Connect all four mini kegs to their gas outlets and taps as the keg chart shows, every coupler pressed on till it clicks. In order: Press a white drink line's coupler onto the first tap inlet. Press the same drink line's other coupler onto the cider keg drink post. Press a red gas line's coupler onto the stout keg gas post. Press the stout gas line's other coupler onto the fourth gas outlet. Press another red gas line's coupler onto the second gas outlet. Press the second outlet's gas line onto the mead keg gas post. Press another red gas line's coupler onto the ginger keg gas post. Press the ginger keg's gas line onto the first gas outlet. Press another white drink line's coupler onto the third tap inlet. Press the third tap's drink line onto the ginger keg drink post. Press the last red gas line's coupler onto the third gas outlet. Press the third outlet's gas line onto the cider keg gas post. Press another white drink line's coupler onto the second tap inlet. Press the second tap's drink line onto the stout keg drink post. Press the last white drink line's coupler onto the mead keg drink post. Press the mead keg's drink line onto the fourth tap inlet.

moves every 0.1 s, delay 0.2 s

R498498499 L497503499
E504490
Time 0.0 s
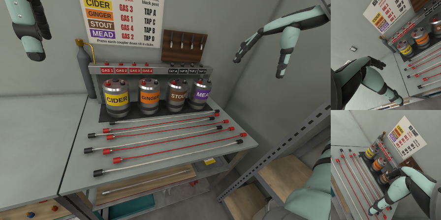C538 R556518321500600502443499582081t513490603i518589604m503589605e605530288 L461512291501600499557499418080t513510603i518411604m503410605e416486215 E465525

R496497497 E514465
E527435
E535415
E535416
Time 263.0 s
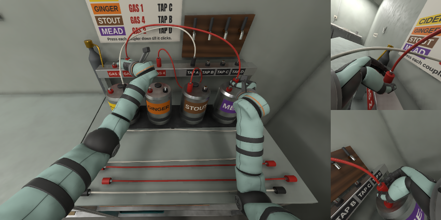C545 R572572362475524594597503526017t514523604i518551606m504553605e560614260 L451564397493526596600507505032t513483604i517438606m504439605e449577288 E500532

hold
L503482492505501496500
L504481492
L504481492505502496500
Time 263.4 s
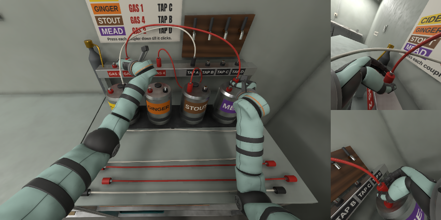C545 R572572362475524594597503526017t514523604i518551606m504553605e560614260 L451564397494527596600505505032t513483604i517438606m504439605e449577288 E500532

L503481492505502496500
hold
L502483492505502497500
L503483492
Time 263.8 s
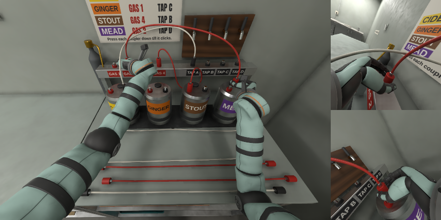C545 R572572362475524594597503526017t514523604i518551606m504553605e560614260 L451563397494527596600502505032t513483604i517438606m504439605e449577288 E500532

L503482493
hold
hold
hold
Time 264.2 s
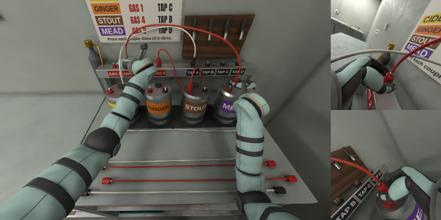C545 R572572362475524594597503526017t514523604i518551606m504553605e560614260 L451563397495527596600501505032t513483604i517438606m504439605e449577288 E500532

hold
hold
L502483492
hold
L502483493
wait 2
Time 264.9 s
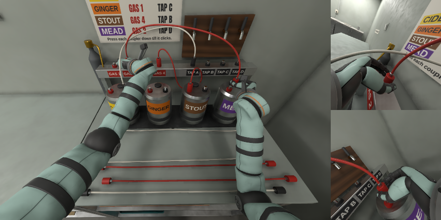C545 R572572362475524594597503526017t514523604i518551606m504553605e560614260 L451563397495527596600501505032t513483604i517438606m504439605e449577288 E500532

Lt500497500i501504500m500502501
Lt500495500i501506500m500504501
Li500506500m500505500
L503484493t500498500i500506500m500506500
Lt500501500i500506500m499506500
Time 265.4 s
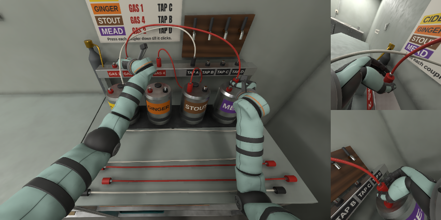C545 R572572362475524594597503526017t514523604i518551606m504553605e560614260 L451563397495527596600501505026t513480605i518442606m504441606e449577288 E500532

L502483492i500506500m499505500
Li500506500m500506500
Lm500506500
Lt500497499i500502499m500501499
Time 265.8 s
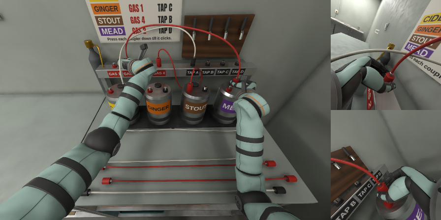C545 R572572362475524594597503526017t514523604i518551606m504553605e560614260 L451564397495527596600501505020t513481605i518449606m503447606e449577288 E500532

Lt501484496i499509496m500504497
Lt502472490i499517492m501508495
Lt504465485i498522489m501512494
hold
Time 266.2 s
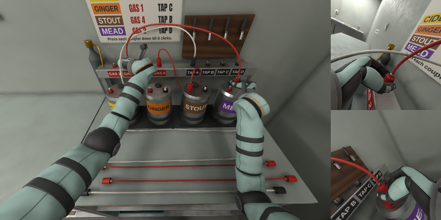C545 R572573362475524594597503526017t514523604i518551606m504553605e560614260 L451563397495527596600501505017t513479604i518451605m503449605e449577288 E500532

Lm500513494
hold
hold
R498499498
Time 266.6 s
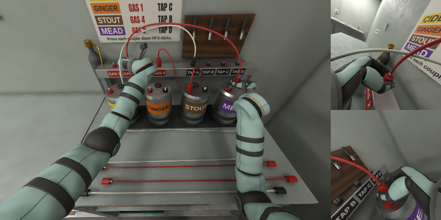C545 R572572362475524594597503526017t514523604i518551606m504553605e560614260 L451563397495527596600501505013t513477604i519453605m503450605e449577288 E500532

hold
Rt501517495m499495498
hold
hold
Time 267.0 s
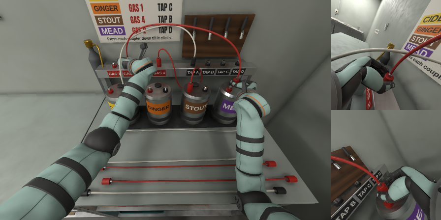C545 R572572362475524594597503526017t514523604i518551606m504553605e560614260 L451563397495527596600501505013t512477604i519453605m503450605e449577288 E500532

hold
hold
Lt505467485i497520490
L502486490
L502488490
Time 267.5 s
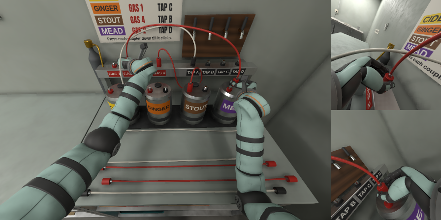C545 R572572362475524594597503526017t513523604i518551606m503553605e560614260 L451563397495527596600501505013t512477604i519453605m503450605e449577288 E500532

L502489490504501498500
L502490490
L502491491
L502492491
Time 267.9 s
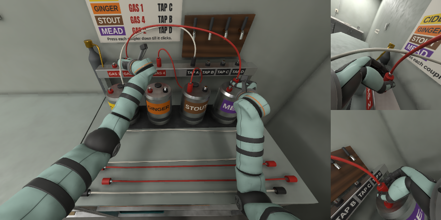C545 R572572362475524594597503526017t513523604i518551606m503553605e560614260 L451563397495526596600500505014t514477604i519452605m503449605e449577288 E500532

L502493490t503468486i498522489
L501495491
L501496491
L502496491
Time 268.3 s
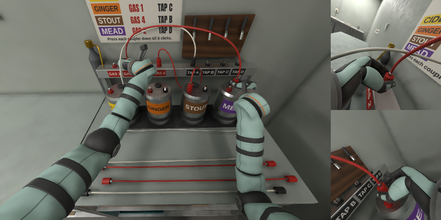C545 R572573362475524594597503526017t513523604i518551606m503553605e560614260 L451564397495525597600500505013t515476604i518451605m503449605e449578288 E500532

hold
hold
hold
hold
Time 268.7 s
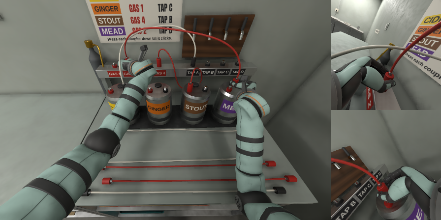C545 R572573362475524594597503526017t513523604i518551606m503553605e560614260 L451564398495525597600500505013t516476604i517451606m503449605e449578288 E500532

hold
hold
hold
hold
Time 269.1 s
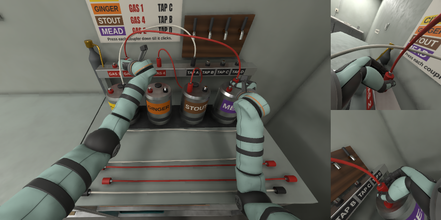C545 R572573362475524594597503526017t513523604i518551606m503553605e560614260 L451564398495525597600500505013t516476604i517451606m503449605e449578288 E500532

L502493491t500472488i499521490m501511495
L502491491t500486496i500510496m501505498
L502488491t501500500i499500500m499500500
L502485491t500501500i499499500m499499500
Lt500501500i499499500m500499500
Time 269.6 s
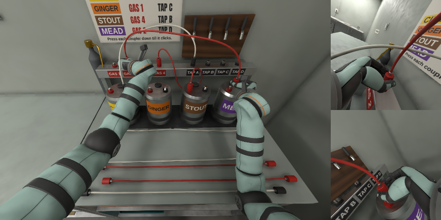C545 R572572362475524594597503526017t513523604i518551606m503553605e560614260 L451564397495526596600501505016t516477604i518450606m503448606e449577288 E500532

Lt500501499i500499499m500498499
Lt500502499i500497499m500496499
Lt498507499i500489499m500491499
Lt496506500i500490500
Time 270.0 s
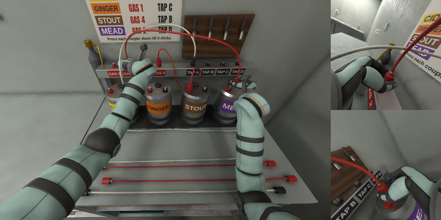C545 R572572362475524594597503526017t513523604i518551606m503553605e560614260 L451564397495527596600501505021t517480604i517447605m503446605e449577288 E500532

Lt496504500i500494500m501495500
Lt498499501
Lt499497501
hold
hold
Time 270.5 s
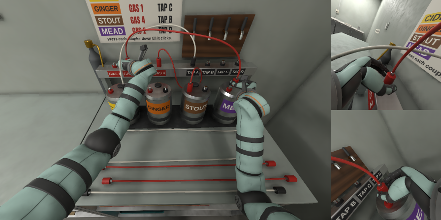C545 R572572362475524594597503526017t513523604i518551606m503553605e560614260 L450564397495527596600501505034t513485604i517439605m504438605e449578288 E500532

L502483492506502498500
hold
L502483493507501498500
L503484493
